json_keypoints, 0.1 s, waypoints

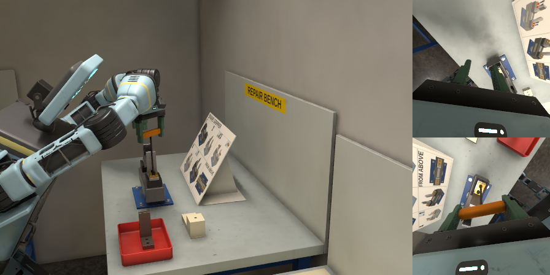R 475 71 1140, -1 1 -100, -69 -72 0, 89. L 410 381 1101, 0 0 -100, 82 -58 0, 46. Base. Camera 568 -1381 1546, 7 96 -28, 100 -8 -2
{"right": {"points": [476.3, 70.1, 1260.0, 513.1, 110.8, 1140.1, 437.5, 31.9, 1139.9]}, "left": {"points": [409.8, 381.2, 1220.9, 437.1, 362.3, 1101.0, 383.5, 400.0, 1100.7]}, "base": [0.0, 0.0, 0.000]}

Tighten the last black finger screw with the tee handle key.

{"right": {"points": [476.3, 69.1, 1259.7, 477.3, 119.3, 1139.9, 474.3, 19.9, 1139.5]}, "left": {"points": [409.7, 380.7, 1220.8, 437.5, 362.5, 1101.0, 383.3, 399.4, 1100.7]}, "base": [0.1, 0.0, 0.000]}
